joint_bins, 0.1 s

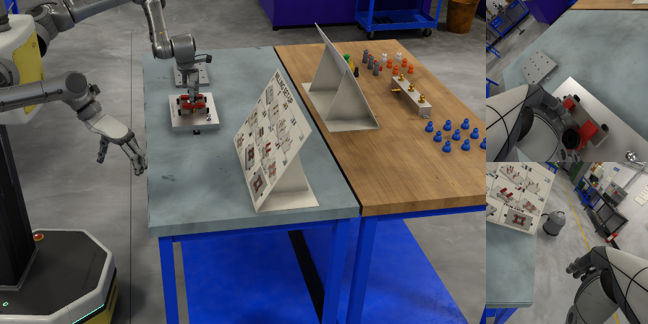R joints 20 106 -11 116 -100 67 -126, 502 -448 213, 0 0 -100, 94 -34 0, 104, tips 9 -10 133, 25 112 135, 6 113 135, -11 113 131. L joints 98 49 -100 108 93 -91 165, 627 185 94, 0 -19 -98, 0 -98 19, 37, tips 14 -24 134, 25 -77 135, 6 -77 135, -11 -43 71. Torso joints 694. Base. Camera 843 -1717 1035, -1 84 -54, 100 2 0

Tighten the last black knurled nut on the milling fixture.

128 128 128 128 128 128 128 255 128 128 128 128 128 128 128 128 128 128 128 128 128 128 128 128 128 128 128 90 128 128 128 128 128 128 128 128 128 128 128 128 128 128 128 128
